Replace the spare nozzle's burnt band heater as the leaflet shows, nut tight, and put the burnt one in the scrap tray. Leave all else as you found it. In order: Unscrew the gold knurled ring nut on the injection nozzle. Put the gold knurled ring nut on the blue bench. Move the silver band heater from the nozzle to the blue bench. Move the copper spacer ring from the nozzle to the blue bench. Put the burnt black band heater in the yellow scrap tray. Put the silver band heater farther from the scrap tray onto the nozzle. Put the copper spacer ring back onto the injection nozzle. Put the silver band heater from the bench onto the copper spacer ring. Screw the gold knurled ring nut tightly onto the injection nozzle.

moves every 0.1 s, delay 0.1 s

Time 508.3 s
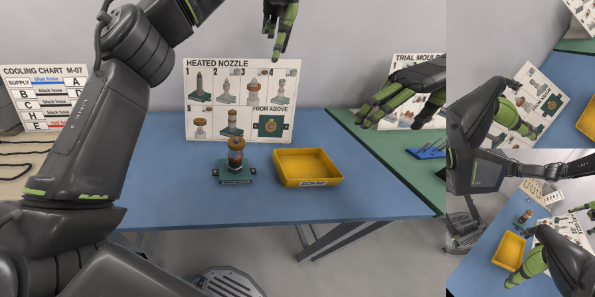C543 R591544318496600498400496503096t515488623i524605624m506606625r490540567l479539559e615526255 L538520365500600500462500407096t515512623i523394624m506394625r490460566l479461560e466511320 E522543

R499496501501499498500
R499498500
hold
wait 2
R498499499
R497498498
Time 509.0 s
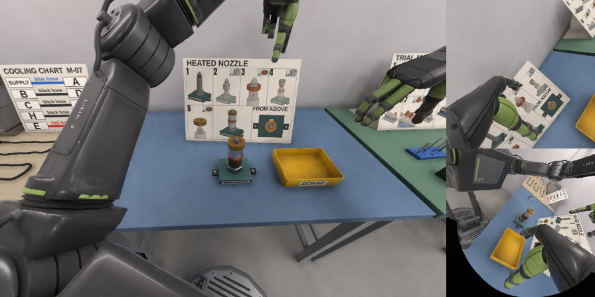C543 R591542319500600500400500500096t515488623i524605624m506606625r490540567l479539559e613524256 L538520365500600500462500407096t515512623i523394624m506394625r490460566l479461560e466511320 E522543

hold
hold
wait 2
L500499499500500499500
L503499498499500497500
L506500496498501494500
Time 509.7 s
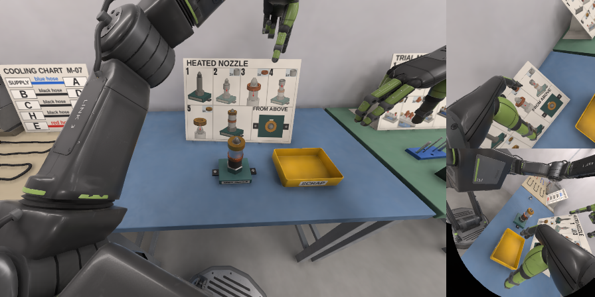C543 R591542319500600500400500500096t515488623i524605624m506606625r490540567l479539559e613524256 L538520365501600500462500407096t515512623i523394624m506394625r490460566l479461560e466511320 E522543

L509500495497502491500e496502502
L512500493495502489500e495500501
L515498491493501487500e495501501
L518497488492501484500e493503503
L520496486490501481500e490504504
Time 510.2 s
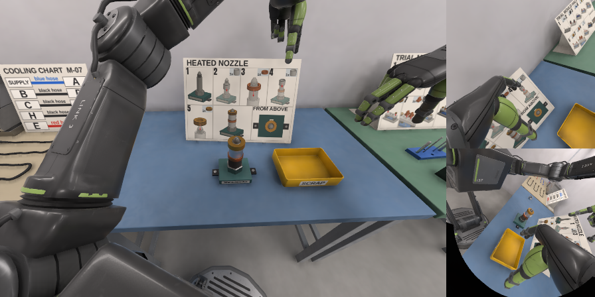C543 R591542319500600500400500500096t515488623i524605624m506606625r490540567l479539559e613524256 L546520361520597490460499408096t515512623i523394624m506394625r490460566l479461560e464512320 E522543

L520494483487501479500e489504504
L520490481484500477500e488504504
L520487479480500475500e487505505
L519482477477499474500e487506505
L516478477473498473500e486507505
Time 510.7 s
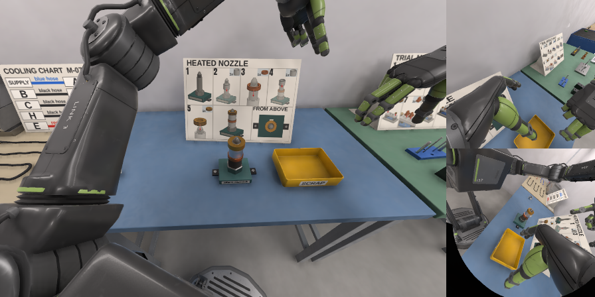C543 R591542319500600500400500500096t515488623i524605624m506606625r490540567l479539559e613524256 L559514350557574464457489410096t515512623i523394624m506394625r490460566l479461560e458514322 E522543

L512473478469497472500e484506504
L507469482465497472500e483506504
L502465487461496472500e483507504
L496463495457495473500e483508504
L490463503453495473500e481509503
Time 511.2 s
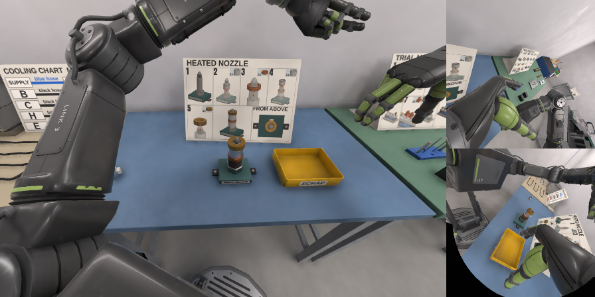C543 R591542319500600500400500500096t515488623i524605624m506606625r490540567l479539559e613524256 L566496340582504443450457425096t515512623i523394624m506394625r490460566l479461560e449516324 E522543

L485466512450495474500e482509503
L480469521448494475500e482509502
L476473526446495476500e483507501
L474478528446496477500e484505500
L473484529447497478500e485502498
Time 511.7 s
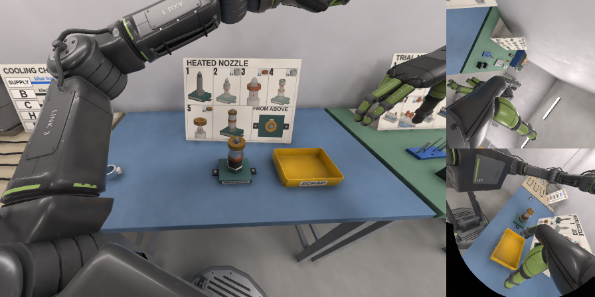C543 R591542319500600500400500500096t515488623i524605624m506606625r490540567l479539559e613524256 L556476352569429489428435476096t515512623i523394624m506394625r490460566l479461560e439520325 E522543

L474489526448499479500
L475496524448499480500
L477504521449499482500
L479514518449500483500
L481522515450499484500
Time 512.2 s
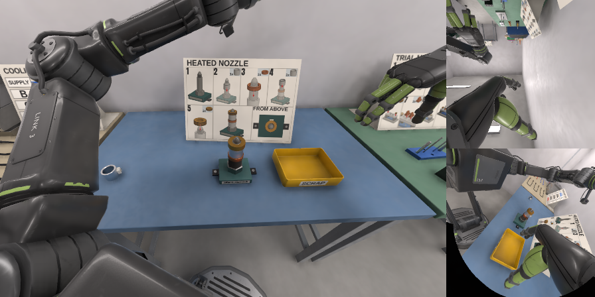C543 R591542319500600500400500500096t515488623i524605624m506606625r490540567l479539559e613524256 L542475369541436565409468526096t515512623i523394624m506394625r490460566l479461560e431520324 E522543

L482530510451498486500
L484536504451498488500
L485540497452497490500e489496494
L486543490454496493500e491495494
L487545484456495495500e491497495
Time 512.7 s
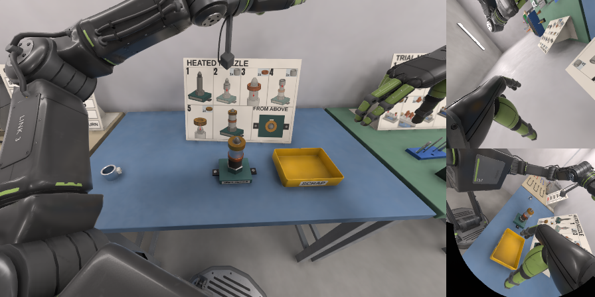C543 R591542319500600500400500500096t515488623i524605624m506606625r490540567l479539559e613524256 L532497373529506595406518528096t515512623i523394624m506394625r490460566l479461560e425520321 E522543

L487544478457495496500e491498495
L487542473459494498500e492499496
L486539469462494500500e492500496
L485536466465494501500e493499496
L485533465468494503500e493500497
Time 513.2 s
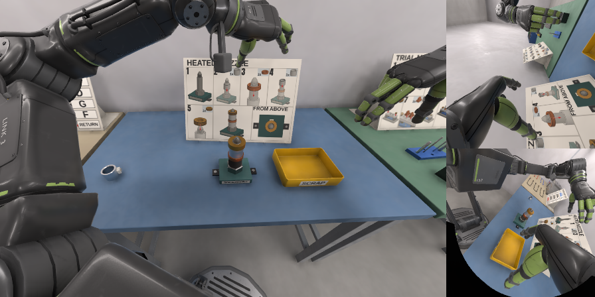C543 R591542319500600500400500500096t515488623i524605624m506606625r490540567l479539559e613524256 L525523359522570568405532497096t515512623i523394624m506394625r490460566l479461560e420520319 E522543

L485528465470494504500e495499497
L485524466473495505500e495500497
L485520468476495505500e496500498
L486516469479495505500e496500498
L487513472482496505500e497500498
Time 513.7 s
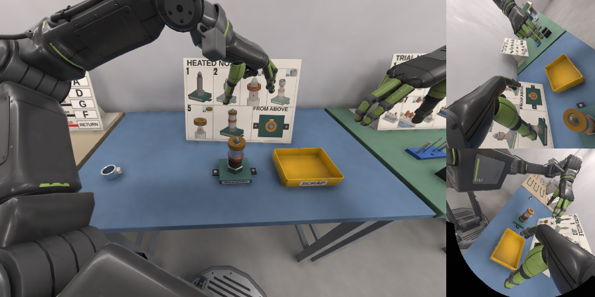C543 R591542319500600500400500500096t515488623i524605624m506606625r490540567l479539559e613524256 L516539339510596526405517474096t515512623i523394624m506394625r490460566l479461560e416520317 E522543

L488511476485497505500e498501499
L490507480488498505500e499500499
L492505484490498504500e499499499
L494504488493499503500
L496501493496499502500
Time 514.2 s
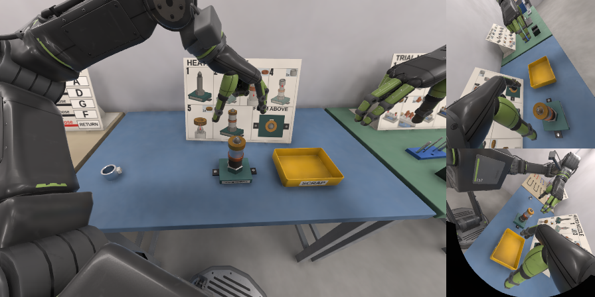C543 R591542319500600500400500500096t515488623i524605624m506606625r490540567l479539559e613524256 L510544328501600502406502466096t515512623i523394624m506394625r490460566l479461560e415520316 E522543

L498500496
L500499498
hold
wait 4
L499498498
hold
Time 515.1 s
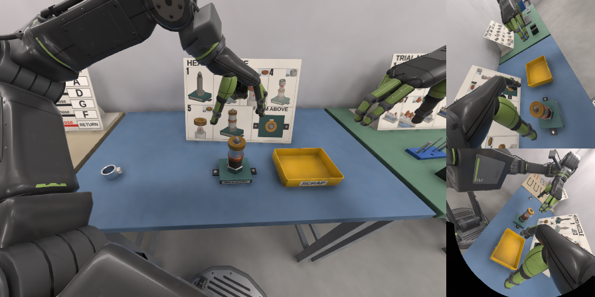C543 R591542319500600500400500500096t515488623i524605624m506606625r490540567l479539559e613524256 L510544326500600500406500466096t515512623i523394624m506394625r490460566l479461560e415520316 E522543

hold
hold
L500513499t500492501i500511501m500508500
L501527499t500488501i500515501m500512500
L501535499t500486501i500513500m500512500
L500536499t500493500i501504500m500510500
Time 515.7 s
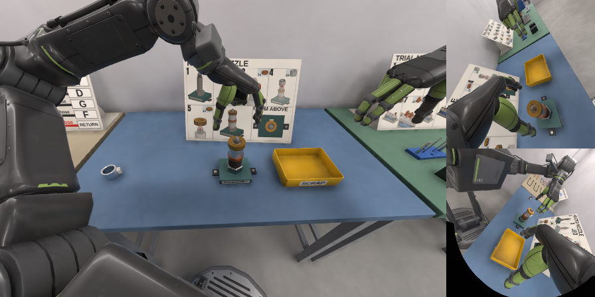C543 R591542319500600500400500500096t515488623i524605624m506606625r490540567l479539559e613524256 L510550326500600500406500466086t515505624i523405626m506401625r490460566l479461560e414522317 E522543

L500531499t500495500i501503500m500505500e494511502
L500522499500501499500i500502500m501500500e497508501
L499511499t500491500i499505500m500502500r500500498l500499499e498505500
L499504499500500500500t500497500i500501500m500502500r500500499
Lt500501500i500499500l500500501
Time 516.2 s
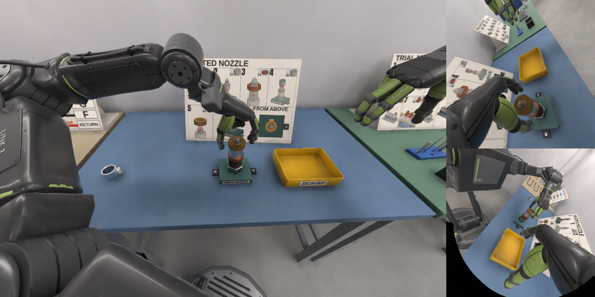C543 R591542319500600500400500500096t515488623i524605624m506606625r490540567l479539559e613524256 L510564326500600500406500466068t515494624i524413625m506410625r490460566l479461559e411528318 E522543

Lr500500501l500500501
Lt500494500i500506500m500506500
L500498499500498500500t500488500i500512500m500512500
L500498499500497500500t500489500i500512500m500512500
Lt500490500i500512500m500512500
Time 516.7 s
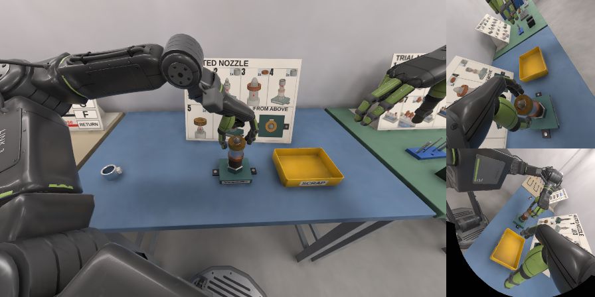C543 R591542319500600500400500500096t515488623i524605624m506606625r490540567l479539559e613524256 L510564326500600500407500464050t515486625i524421625m506420625r490460566l479461560e411527318 E522543

Lt500492500i500505500m500505500
L500499499500498500500t500502500i500501500m500501500
L499499499500496500500t501490498i499506499m500505498r500500499l500500499
L499500499500492500500t502477494i499512497m500511496r500500497l500500497
L500499499500486500500t503468491i498517496m500515495l501500497
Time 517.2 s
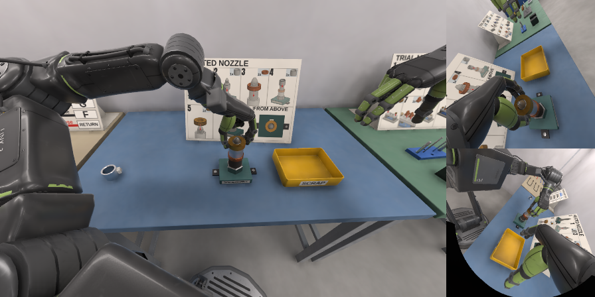C543 R591542319500600500400500500096t515488623i524605624m506606625r490540567l479539559e613524256 L510564326500600500409500460041t515482624i524426626m506426625r490460566l478461559e412527318 E522543

L500499499500478500500r500500497
L500499499500470500500t505468491i498519496m499517495r500500497l501499498
L500499498500461500500t505468490l501500498e522472498
L500499498500453500500t505469491i498518496m499516495r500500497l500500498
L500499498500448500500t505471492i498516496m500514496l500500498
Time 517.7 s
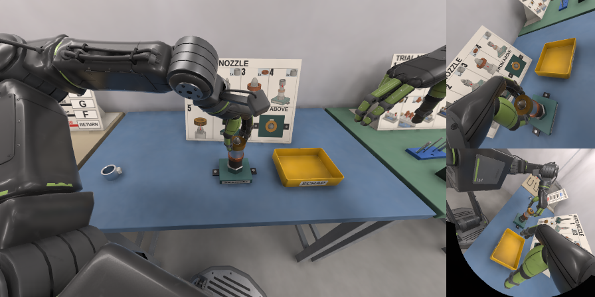C543 R591542319500600500400500500096t515488623i524605624m506606625r490540567l479539559e613524256 L510564326501600500443500418039t514481624i524427626m506428625r490460561l479460555e417519317 E522543

L501499498500446501500t504473493i498515496m500513496r500499497l500500498e552465497
L501499499500446501500t504475494i498514497m500512497l500499498
L501499499500448501500t504476494i498513497r500499498l500499498
L501499499500466500500t505477495m500511497e533487495
L501499499500487500500t505478495i498512497r500499499l500499499
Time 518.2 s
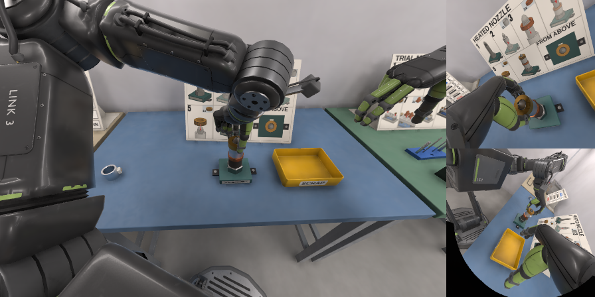C543 R591542319500600500400500500096t515488623i524605624m506606625r490540567l479539559e613524257 L510564326500600501534501406039t513481624i524427626m506427626r490459557l478459552e442503315 E522543

L500499499t506478495l500499499
Lr499499499
Lt504482496i499510498m500509497
L500499501t501493499i500504499m500503499r500499500
L498499503t499501500i500499500m500499500r501500501
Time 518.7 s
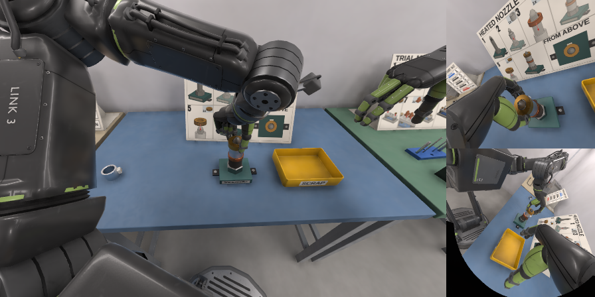C543 R591542319500600500400500500096t515488623i524605624m506606625r490540567l479539559e613524256 L510564326500600501539501408040t514482624i524427625m506428625r490458556l478458551e446502314 E522543

L497499508499505500500t499502500i500497500m500496500
L497500512499510500500t500503500i500494500m500494500r500501500
L504500516500513500500t501504500i500490500m500489500r500502503l501502502
L512500518500514500500t502499500r500503504l500501503
L512501521500514499500t504493500r500501506l500502506
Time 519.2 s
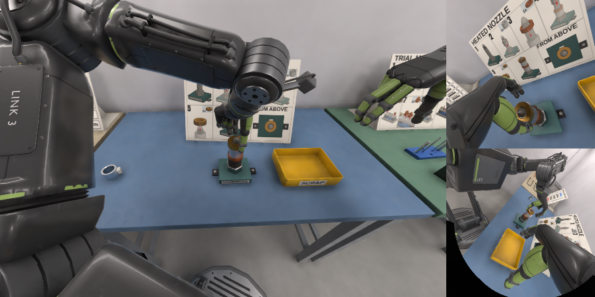C543 R591542319500600500400500500096t515488623i524605624m506606625r490540567l479539559e613524257 L511564332500600500525500403066t512500624i524419625m506419625r491460559l479459552e442504316 E522543

L505501524500514500500t502488500m500499500l500501504
L494501522500514500500t499487500r500500502l500500502
L485500515500514500500t495488500r500500502l500500502
L480500504500514500500t492492500l501501502
L480500494500515500500t490498500r499499502l501501503
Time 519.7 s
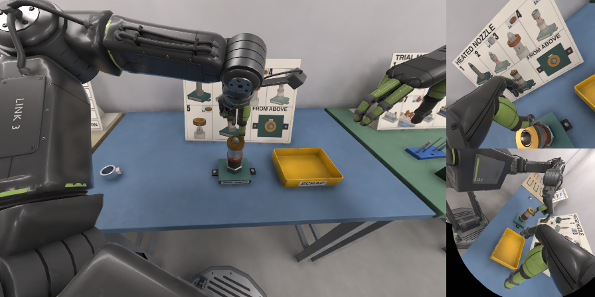C543 R591542319500600500400500500096t515488623i524605624m506606625r490540567l479539559e612524256 L511564341500600500501500400053t522484624i524416625m506416625r491460564l478461558e435509318 E522543

L485500484500515500500t490504500e474506494
L493500478500515500500t493509500e482503494
L504500476500515500500t497513501e493501498
L514499477499514500500t501514501e503499501
L523499483499514500500t505512501
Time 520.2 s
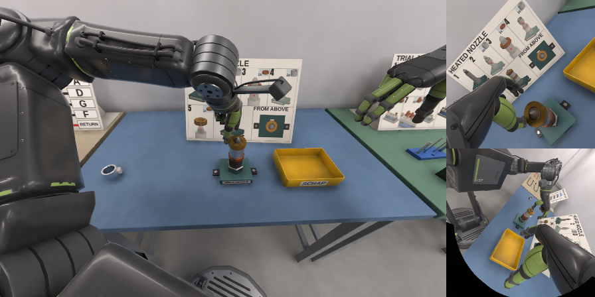C543 R591542319500600500400500500096t515488623i524605624m506606625r490540567l479539559e614524256 L508564333500600501476501403054t505486623i524416625m506416625r490460566l479461560e425512316 E522543

L528499491500514500500t509506501
L528499501500514500500t512499501
L524500511500514499500t513492501
L515500519500514499500t508487501
L504500522500514499500t501487500
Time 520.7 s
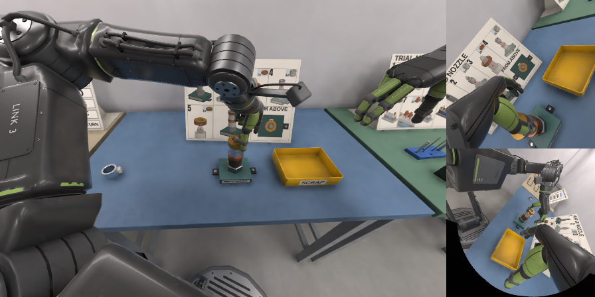C543 R591542319500600500400500500096t515488623i524605624m506606625r490540567l479539559e613524257 L520564333500600500452500412069t521500624i524416625m506416625r490460566l479461560e430513320 E522543

L492500518500514499500t497488500
L484500511500514500500t492492500
L479500501500514500500t489499500
L479500491500515500500t490506501e473510494
L484501480500515500500t491513501
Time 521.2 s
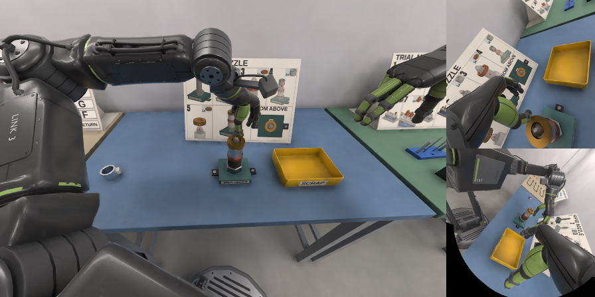C543 R591542319500600500400500500096t515488623i524605624m506606625r490540567l479539559e613524256 L515563338500600500433500426044t518475623i524416625m506416625r490460566l479461560e422520320 E522543

L492500473500515500500t496518501
L503500471499515500500t501519501
L514499473499514499500t507513501
L522499480500514499500t510505501
L526499489500514500500t512498501
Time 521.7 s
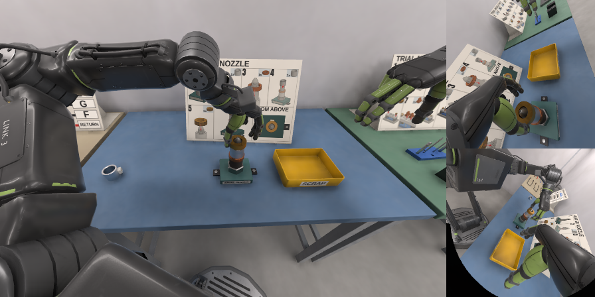C543 R591542319500600500400500500096t515488623i524605624m506606625r490540567l479539559e614524256 L516564327500600500416500446069t507500623i524416625m506416625r490460566l479461560e418522319 E522543

L525500501500513500500t510492501
L521500511500513499500t503489500
L511500517500514499500t497488500
L500499519500515499500t495490500e499511504
L488500516500515499500t490494500
